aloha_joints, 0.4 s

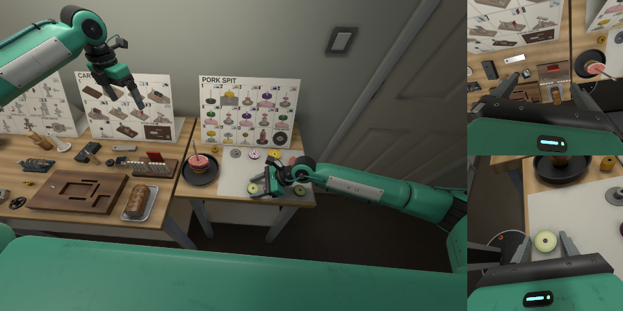R joints 53 47 -84 115 -98 41 -34, 451 -45 16, -1 71 -71, 100 1 0, 60. L joints 91 60 -77 94 91 -104 15, 600 403 283, 0 0 -100, -33 -94 0, 110. Torso joints 699. Base. Head 5 52. Camera 130 7 623, 62 5 -79, 8 -100 0
[1.585, 1.047, -1.347, 1.637, 1.594, -1.807, 0.256, 1.00, 0.925, 0.815, -1.459, 2.002, -1.719, 0.718, -0.586, 0.54, 0.699, 0.000, 0.000, 0.000, 0.079, 0.901]

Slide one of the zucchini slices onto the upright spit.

[1.585, 1.046, -1.347, 1.635, 1.594, -1.807, 0.255, 1.00, 0.927, 0.811, -1.461, 2.000, -1.727, 0.723, -0.578, 0.45, 0.699, 0.000, 0.000, 0.000, 0.079, 0.901]
